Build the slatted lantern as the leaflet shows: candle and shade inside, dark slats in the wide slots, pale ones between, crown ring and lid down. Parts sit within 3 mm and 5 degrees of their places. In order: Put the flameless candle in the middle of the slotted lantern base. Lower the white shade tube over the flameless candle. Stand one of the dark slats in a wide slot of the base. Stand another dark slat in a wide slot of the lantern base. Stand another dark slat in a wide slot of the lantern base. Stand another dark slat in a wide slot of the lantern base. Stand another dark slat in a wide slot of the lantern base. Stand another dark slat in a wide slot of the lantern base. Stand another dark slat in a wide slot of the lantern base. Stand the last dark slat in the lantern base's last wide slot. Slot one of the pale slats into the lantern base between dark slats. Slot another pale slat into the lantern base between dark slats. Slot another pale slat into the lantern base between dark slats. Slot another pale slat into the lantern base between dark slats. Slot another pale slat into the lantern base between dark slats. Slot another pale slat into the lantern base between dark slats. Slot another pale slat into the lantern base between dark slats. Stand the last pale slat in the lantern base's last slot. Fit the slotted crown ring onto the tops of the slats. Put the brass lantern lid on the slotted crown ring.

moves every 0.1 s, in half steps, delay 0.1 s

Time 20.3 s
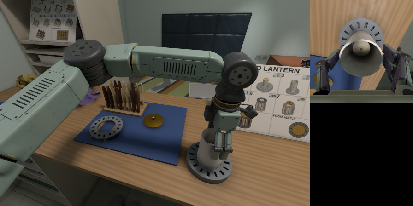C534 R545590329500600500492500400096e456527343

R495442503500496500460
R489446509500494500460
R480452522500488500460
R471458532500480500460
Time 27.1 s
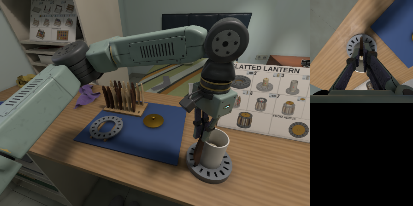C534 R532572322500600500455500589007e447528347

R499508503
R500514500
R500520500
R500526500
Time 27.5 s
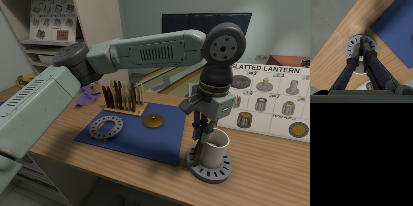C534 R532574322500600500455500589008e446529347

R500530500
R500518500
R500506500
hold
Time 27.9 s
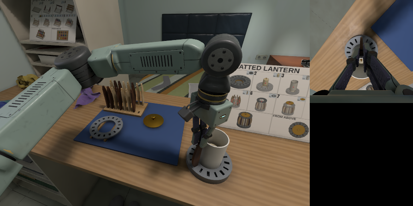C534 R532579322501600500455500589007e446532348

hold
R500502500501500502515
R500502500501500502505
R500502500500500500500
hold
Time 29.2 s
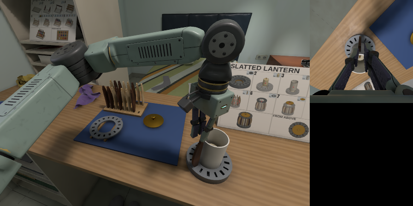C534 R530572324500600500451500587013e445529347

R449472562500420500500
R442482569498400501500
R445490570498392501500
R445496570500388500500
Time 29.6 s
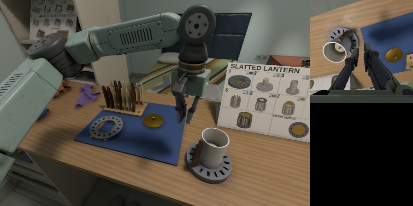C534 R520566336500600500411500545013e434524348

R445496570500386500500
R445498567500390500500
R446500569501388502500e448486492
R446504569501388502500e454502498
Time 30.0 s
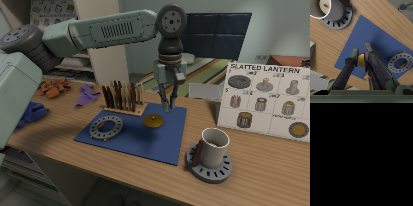C534 R508566351500600500406500465013e420519347

R446506569500388500500
R446508569500388500500
R446508569500388500500e461510498
R448508568500390500500e467514500
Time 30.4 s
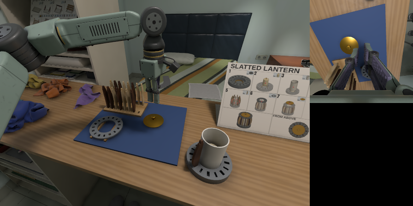C534 R497567366500600500462500408013e410518346

R446510572500388500500
R446510572501386502500e473492491
R448508568501388502500e477512500
R448510568500390500500e479512501
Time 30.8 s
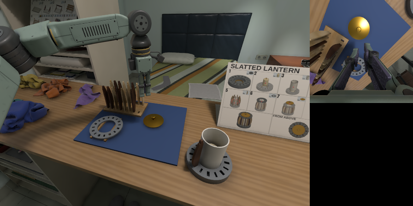C534 R485569380500600500541500409013e404519345

R446510572500390500500e483502496
R446510572501406502500
R450510567503428501500
R462510552503456501500
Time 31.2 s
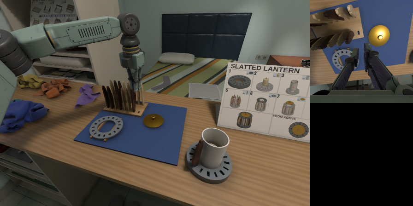C534 R474571395500600499591500459013e400520345

R474508535500482500500
R487506517500496500500
hold
hold
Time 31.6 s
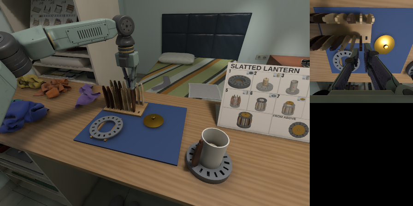C534 R469573402500600499596500473013e400521345

hold
R500514500
R500528500
R500532500
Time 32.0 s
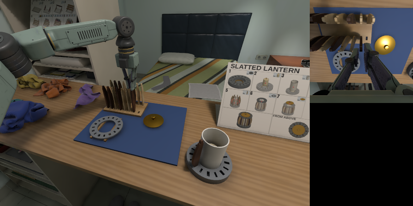C534 R469574402500600500596500473013e399522345

R500524500500500500488
R500512500
R500506500
hold
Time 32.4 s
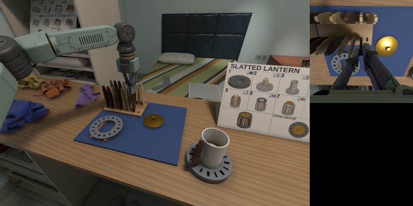C534 R469579402500600500596500473008e399524346

hold
hold
hold
R498480501
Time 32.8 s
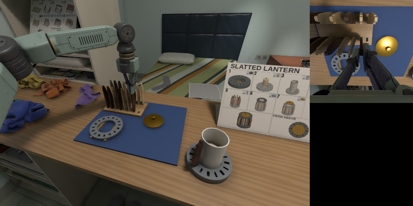C534 R469579402500600500596500473008e399524346

R500460500
R505450490500502500500
R514454473500510500500
R527462445500530500500
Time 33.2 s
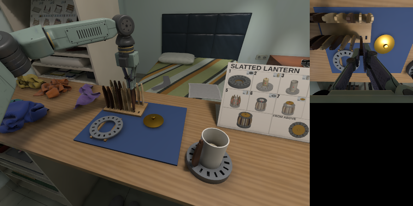C534 R470570399500600500595500470008e399520344

R540470416500552500500
R550480396500580500500
R556488385498600501500
R558494381498612501500
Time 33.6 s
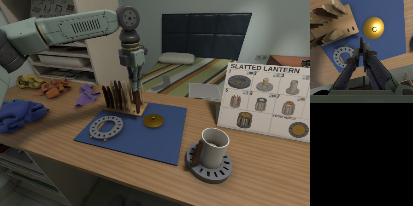C534 R479565382500600501574500432008e398517343

R558498381498614501500
R559502383498612501500
R561504382497612499500
R566506379497614499500
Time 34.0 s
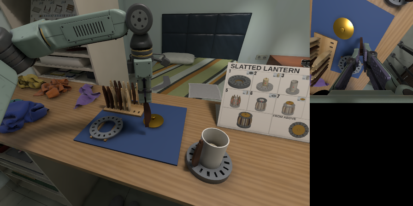C534 R491565357500600501501501400008e402519344

R566506383498612501500
R568506387498612501500
R572508392497612499500
R578508395499612498500
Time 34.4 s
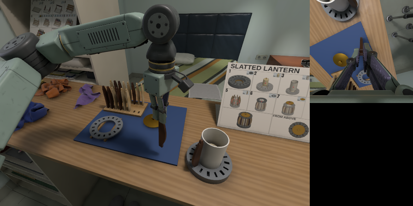C534 R505566333500600500427500432008e416523348

R585508405500608500500
R591510422500600500500
R594512446500588500500e601500480
R593514475499570498500e586494475
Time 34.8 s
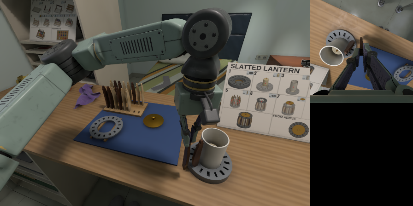C534 R525569313499600500400499508008e445527347

R589512499499548498500e572500476
R568514512499526498500
R544512515
R519506512
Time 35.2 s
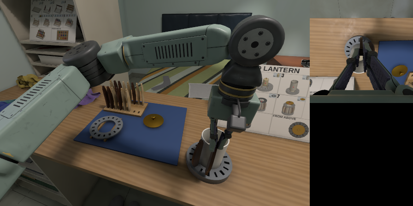C534 R539571314499600500405499531008e456528344

hold
hold
hold
R500508500500500500500
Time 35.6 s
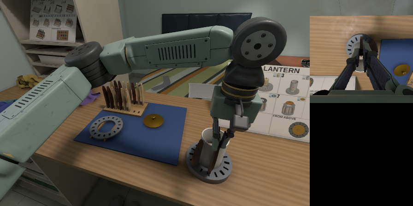C534 R541571315500600500405500531008e457528343

R500514500
R500518500
R500520500
R500526500
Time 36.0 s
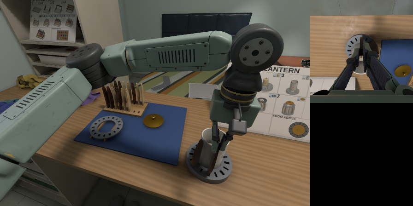C534 R541574314500600500405500531008e457529344

R500530500
R500522500
hold
hold
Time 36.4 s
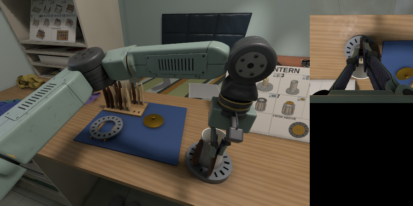C534 R541579314500600500405500531008e457532344

R500502500500500500514
R500502500500500500505
hold
hold
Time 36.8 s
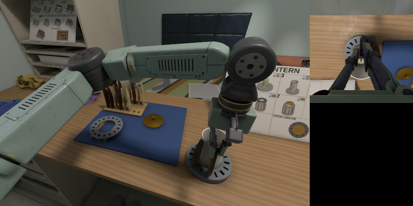C534 R541579314500600500405500531013e457532344

hold
hold
hold
R500480500
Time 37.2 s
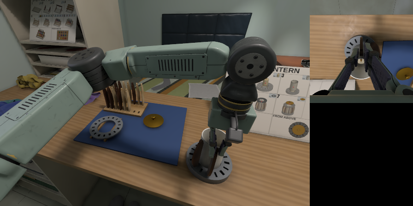C534 R541579314500600500405500531013e457532344

R498462504
R487456513500498500500
R472462527500490500500
R450468552500468500500
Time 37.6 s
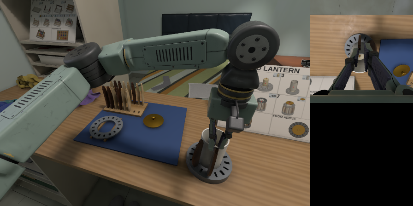C534 R539572316500600500404500530013e456529344

R428474573500442500500
R415486586500418500500
R407492593500400500500
R407496593498392501500
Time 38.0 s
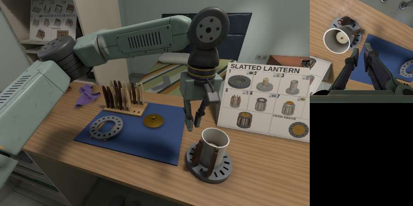C534 R523567332501600500402501483013e439525348

R407498596498390501500
R407500593500392500500
R407502593501392502500
R408504595499392503500
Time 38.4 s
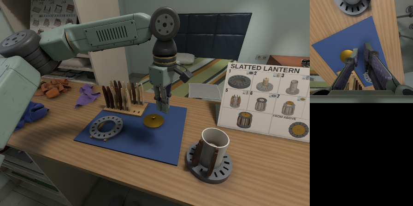C534 R504567352501600500443501418013e416521348

R408504598498390501500
R410504594500392500500
R408506595503392501500e442494482
R408508595501392502500e451518493
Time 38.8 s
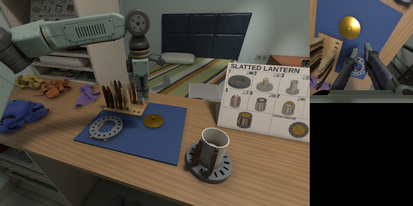C534 R484568372500600500520499402013e400518344

R408510598501392502500e458518493
R409510597500394500500
R410508594501400502500
R418510584501426502500
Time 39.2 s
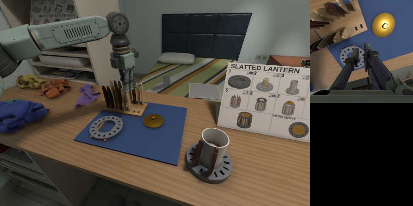C534 R464570392500600499584499446013e391521342

R433512570503456501500
R450512552503478501500
R469508533
R486506516
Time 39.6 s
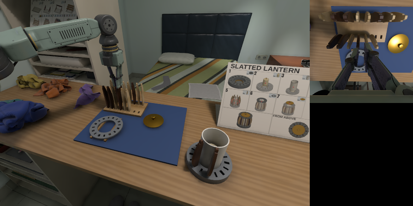C534 R451572406500600500596500473013e389522341

hold
hold
R502498499500500500500
R500502500
R500514500
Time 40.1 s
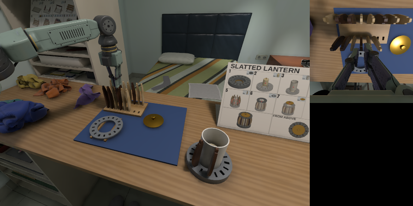C534 R450573407500600500596500473013e389522342

R500528500
R500530500
R500524500500500500487
R500514500
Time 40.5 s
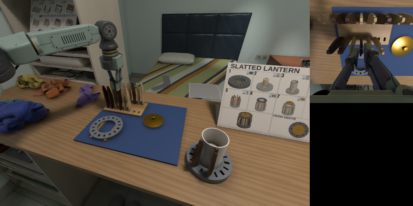C534 R450578407500600500596500473013e388524342

R500506500
R500502500
hold
hold
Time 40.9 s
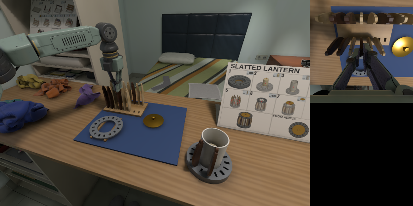C534 R450579407500600500596500473008e388525342

hold
hold
R500480500
R501458497
R499448487
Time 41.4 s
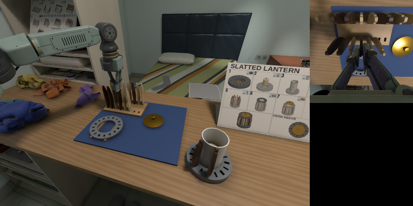C534 R450576407500600500596500473008e388523342

R501454471
R503468441
R511478408
R527488384e457500477
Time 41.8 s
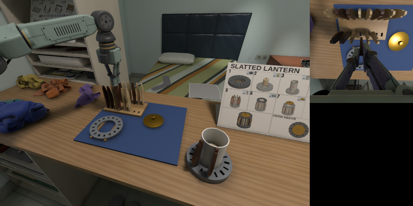C534 R451568401500600500596500473008e386519339

R544496378e472510489
R562502384e496500498
R575502390497502499500e517504513
R587502394497514499500e537518529
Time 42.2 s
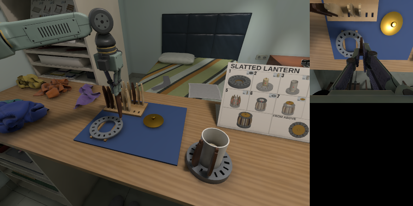C534 R459567376500600501596501473008e379518335

R591504401497530499500e553512533
R600504403497556499500e570508537
R599500405500578500500e582508536
R601502404500590500500
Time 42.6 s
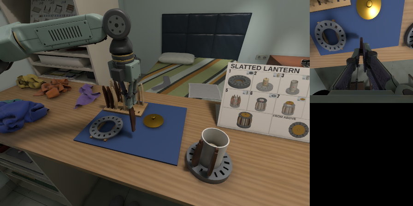C534 R478567355500600500588500453008e390520341

R600502407499592498500
R600502407497594499500
R597502406497594499500
R598502404499594498500e617502507
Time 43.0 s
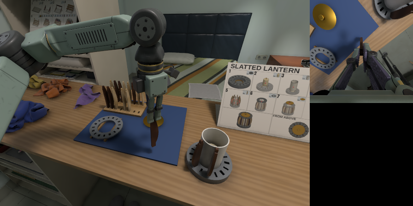C534 R499567336499600500540501408008e411522347

R596502408499590498500e617502498
R597502409499590498500
R601504413499592498500
R598506427502586499500
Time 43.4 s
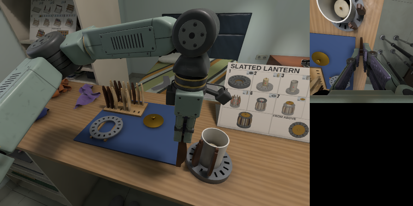C534 R519568315499600500473499404008e437523348

R595506445501576497500
R586504475499564498500
R577506506499554498500
R564508538501540497500
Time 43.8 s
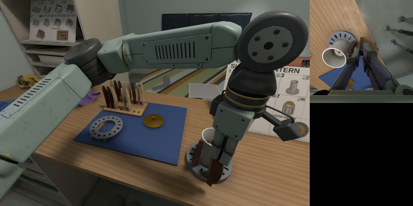C534 R539569303499600500425499434008e460527341

R555510558501530497500
R540510557501518497500
R522508543502508499500
R509504525
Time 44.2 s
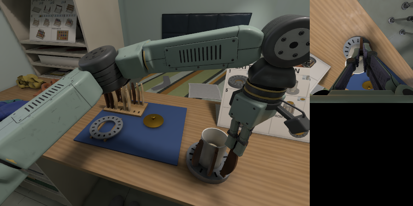C534 R551571312499600499411499454008e467530339

hold
hold
hold
R500506500
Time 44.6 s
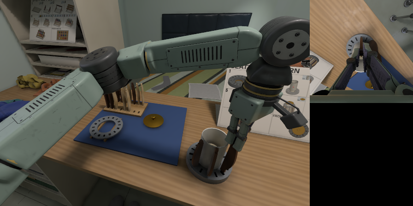C534 R552571315500600500411500455008e467530339

R500514500
R500520500
R500522500
R500526500
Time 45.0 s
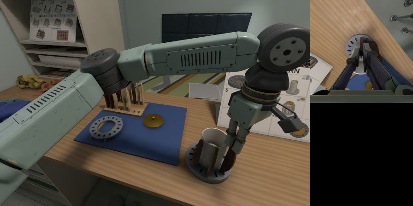C534 R552575315500600500411500455008e467531339

R500528500
R500520500
hold
hold
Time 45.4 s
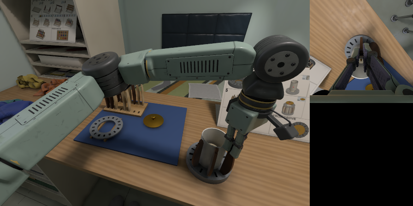C534 R552579315500600501411500455008e467534340

R500502500500500500515
R500502500500500500505
hold
hold
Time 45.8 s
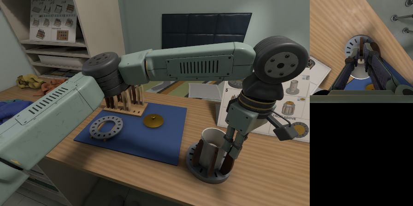C534 R552579315500600501411500455013e467534340

hold
hold
R500498500
R500482500
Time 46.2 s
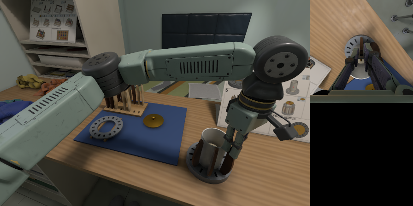C534 R552579315500600501411500455013e467534340

R499464503
R486456511
R468460527
R438468552
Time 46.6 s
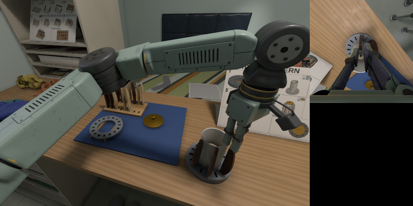C534 R550572317500600501411500455013e466531339

R416478569e409482535
R401486583498496501500e387476535
R392490588498488501500
R392496588498460501500
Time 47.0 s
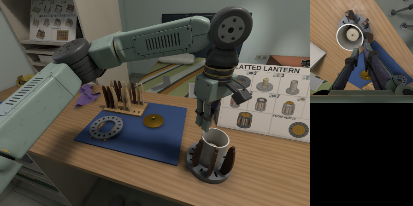C534 R532568332500600500412500453013e448527346

R393498590500426500500
R393500590501400502500
R394500587499392503500
R392500588498386501500
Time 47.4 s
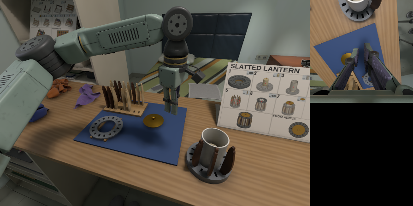C534 R510567350500600500450501413013e424525349

R392500588500386500500e404494486
R396500586500388500500e415500485
R393502590501384502500
R395504589499386503500
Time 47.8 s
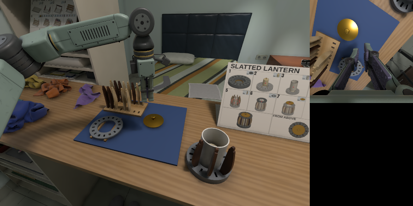C534 R487567369501600500531500405013e403523347

R397506588500390500500
R395508589500394500500
R393508590501406502500
R395510589501440502500
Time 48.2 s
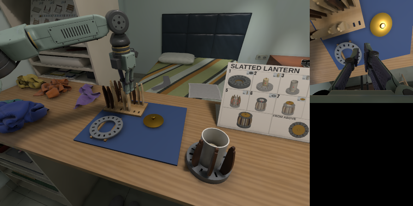C534 R465569387501600499589499454013e390521341

R397512588501474502500
R408512579501494502500
R421512566
R442512548
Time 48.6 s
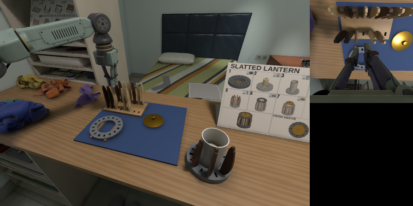C534 R443571406500600499596500474013e384524340

R463510532
R485506514
R496502505
hold
